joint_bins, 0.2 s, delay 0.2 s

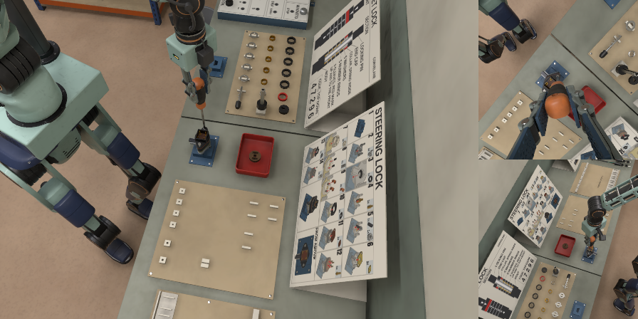R joints -2 16 36 115 -11 53 58, 373 229 1044, 0 1 -100, 24 97 0, 31. Torso joints 397. Base. Camera 762 -244 1768, -24 42 -87, 87 50 0

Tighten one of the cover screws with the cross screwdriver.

131 126 130 128 129 129 118 40 128 128 128 128
